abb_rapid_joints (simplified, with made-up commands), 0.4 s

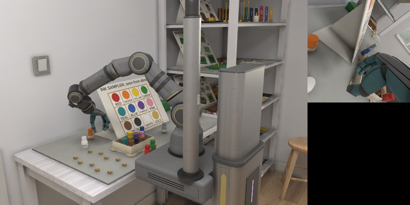R joints -15 37 14 84 -37 87 139, 475 97 107, -1 0 -100, -17 -99 0, 35, tips 12 16 104, 18 63 105, 4 63 105. Torso joints 512. Base. Camera -536 922 559, 62 -75 -25, -77 -63 -2
MoveAbsJ [-15.2,37.5,14.4,83.7,-36.6,87.4,139.2], v10, fine, tool0;
g_MoveTo 34.8;
Set_thumb [12.5,15.7,104.4];
Set_index [18.2,62.9,105.3];
Set_middle [3.7,63.2,105.4];
Set_torso [512.3];
Set_base [0.0,0.0,0.0];

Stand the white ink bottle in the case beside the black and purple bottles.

MoveAbsJ [-20.0,53.6,13.4,58.7,-42.1,90.8,128.4], v300, fine, tool0;
g_MoveTo 34.4;
Set_thumb [12.6,15.8,104.4];
Set_index [18.2,63.0,105.3];
Set_middle [3.8,63.2,105.4];
Set_base [0.1,0.2,0.0];
